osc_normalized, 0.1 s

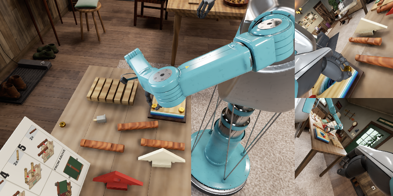R 340 -413 204, 17 30 -94, 47 81 34, 12, tips 16 33 125, 21 60 126, 4 60 125. L 372 253 72, 0 0 -100, 99 -12 0, 18, tips 18 -30 124, 26 -63 126, 6 -63 126. Base. Camera 161 828 748, 27 -64 -72, -92 -40 1

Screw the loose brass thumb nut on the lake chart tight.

[0.000, 0.000, 0.000, 0.000, 0.000, 0.000, 0.77, 0.000, 0.000, 0.000, 0.000, 0.000, 0.000, 0.000, 0.000, 0.000, 0.000, -0.001, 0.054, 0.002, -0.007, 0.044, 0.57, -0.001, 0.013, -0.005, 0.000, 0.000, 0.000, 0.000, -0.007, -0.002, 0.000, 0.000, 0.000]
